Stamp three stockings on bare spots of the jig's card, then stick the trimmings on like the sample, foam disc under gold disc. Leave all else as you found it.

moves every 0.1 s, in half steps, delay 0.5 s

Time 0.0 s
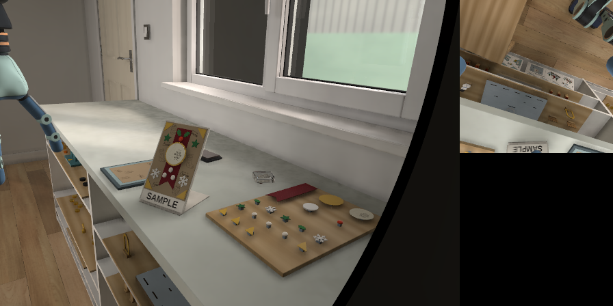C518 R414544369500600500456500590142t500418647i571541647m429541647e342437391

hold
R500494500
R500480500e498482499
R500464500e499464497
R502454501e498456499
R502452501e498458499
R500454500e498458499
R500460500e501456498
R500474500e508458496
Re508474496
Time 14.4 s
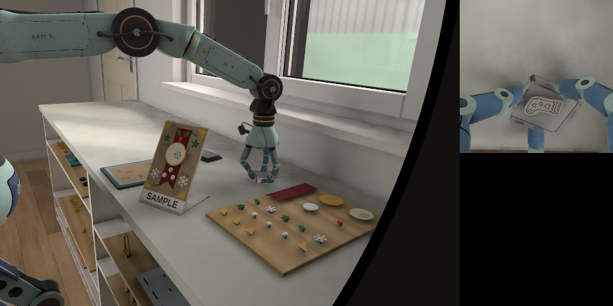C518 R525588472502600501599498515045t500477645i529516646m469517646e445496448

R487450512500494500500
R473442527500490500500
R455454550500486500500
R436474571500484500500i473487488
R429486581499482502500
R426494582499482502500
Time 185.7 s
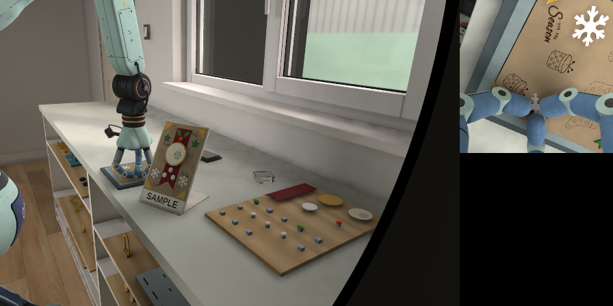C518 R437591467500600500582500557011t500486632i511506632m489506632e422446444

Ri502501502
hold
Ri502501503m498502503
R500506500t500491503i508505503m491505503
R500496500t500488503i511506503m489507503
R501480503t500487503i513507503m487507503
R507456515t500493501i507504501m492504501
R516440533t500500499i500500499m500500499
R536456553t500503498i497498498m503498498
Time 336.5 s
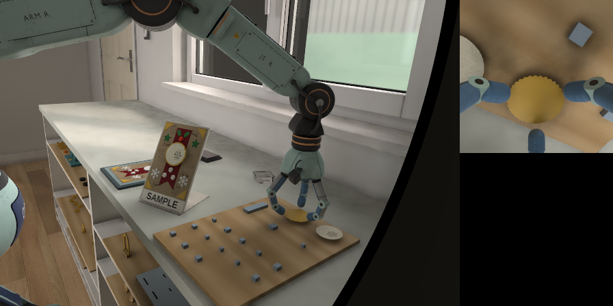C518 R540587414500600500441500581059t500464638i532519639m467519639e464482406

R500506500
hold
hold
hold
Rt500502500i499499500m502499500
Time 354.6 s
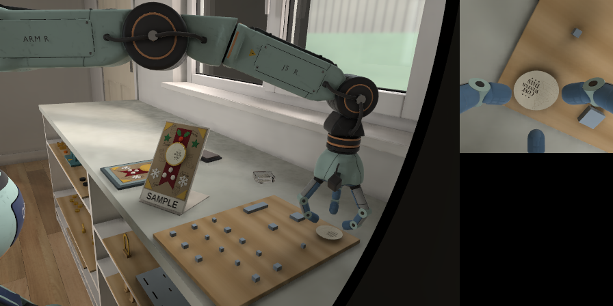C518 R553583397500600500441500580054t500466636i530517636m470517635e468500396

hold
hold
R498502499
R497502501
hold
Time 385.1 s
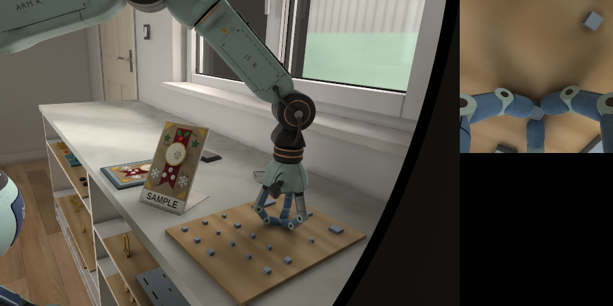C518 R531591408500600500441500581013t500488631i513506633m485508632e462475404

R532498529t500503499
R530498528
R527496525
R520498520i489497493
R512500513
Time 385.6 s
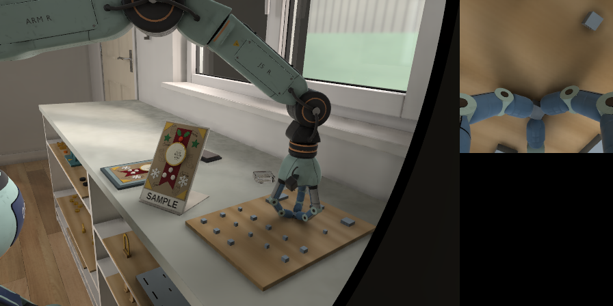C518 R540591417500600500441500581013t500488631i513506633m485508633e465486408

hold
R502500501
hold
hold
Rt500502499i492498495m507497496
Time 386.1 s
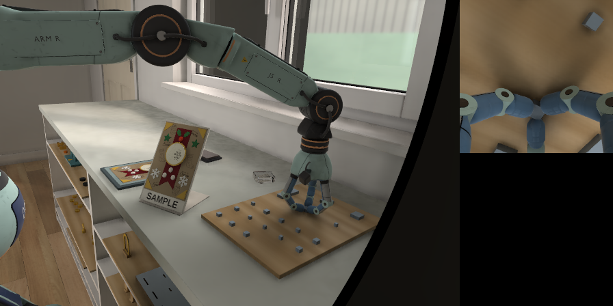C518 R548591424500600500441500581013t500488632i513506633m485508633e467499410

Rt500501500i497499499m503499499
Rt500499500i501501500m499501500
Rt500496500i503502500m497502500
Rt500494500i505503500m495503500
Rt500488501i509506500m491505500
Rm495503500
Ri505504500
hold
Rm501500500
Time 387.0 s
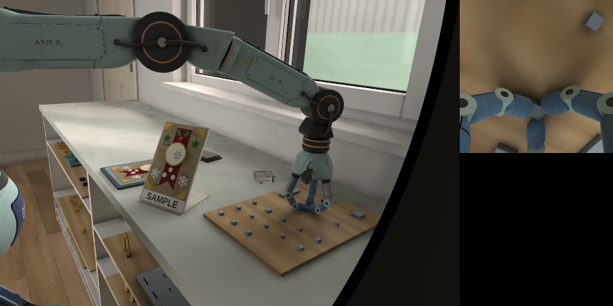C518 R548591424500600500441500581015t500487632i513506633m484509633e467501410

hold
R500490500
R500480500
R500466500
R498458499
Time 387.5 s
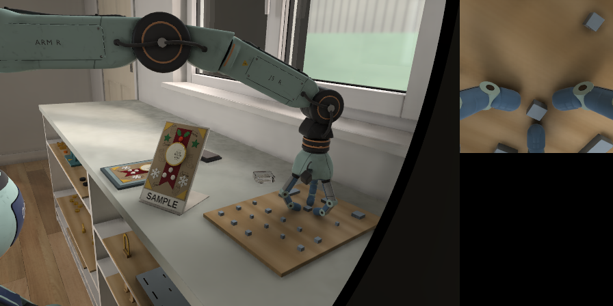C518 R548591424500600500441500581035t500475633i522512633m478513633e467501410

R498470499
hold
hold
R500488500t500494500i505503500m495503500
R498472499t500491505i515509512m485509512
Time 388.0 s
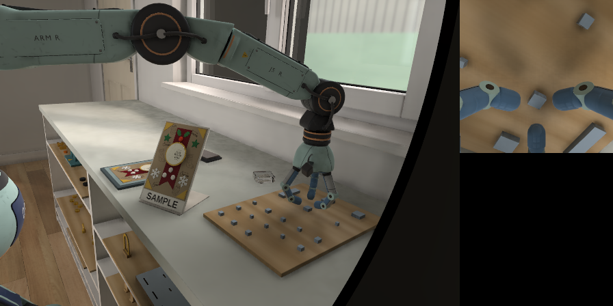C518 R548585424501600500441500581035t500475633i522513633m478513633e466497410

R495452496t500479513i524514514m476514514
R490434492t500467513i527516511m472516511
R480420480t500463508i528516504m471516504
R469418468t500473502
R463430461
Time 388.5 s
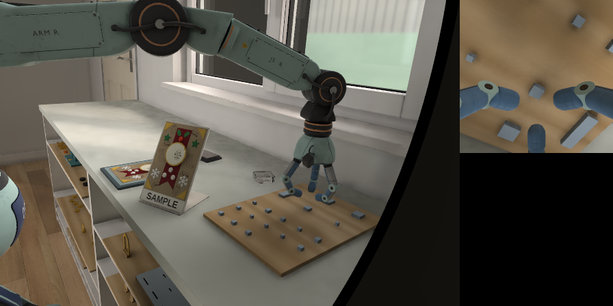C518 R548581424500600500441500581040t500472633i524514633m476514633e466494410

R463446461
R468458470m499501500
R477466477
R483476483
R489484490
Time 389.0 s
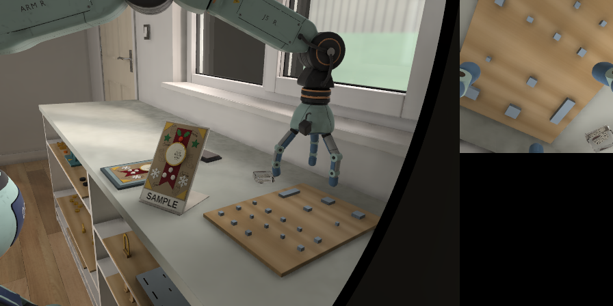C518 R543562419501600500441501581125t500429647i561535647m439535647e461475408

R495492496
R498496499
hold
hold
hold
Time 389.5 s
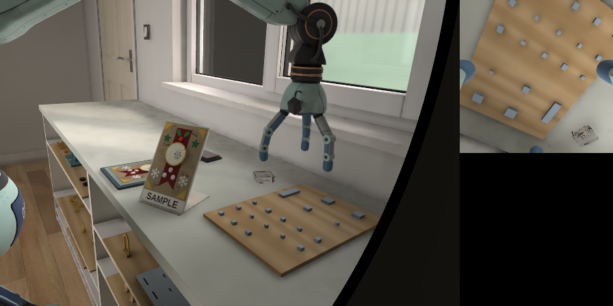C518 R536552412501600500441500581130t500427647i563536647m437536647e454460405

hold
hold
hold
hold
hold
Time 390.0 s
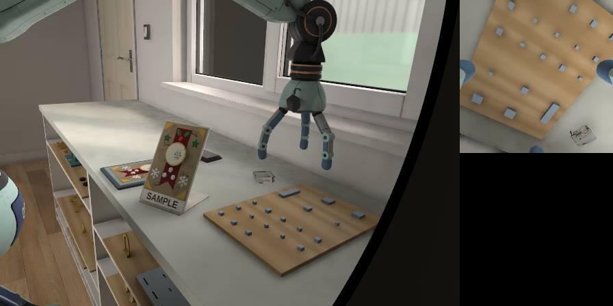C518 R535551412500600500441500581130t500427647i563536647m437536647e454459405

hold
hold
hold
hold
hold
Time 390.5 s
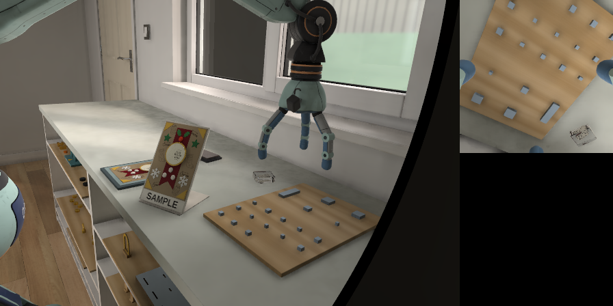C518 R535551412500600500441500581130t500427647i563536647m437536647e454459405

done
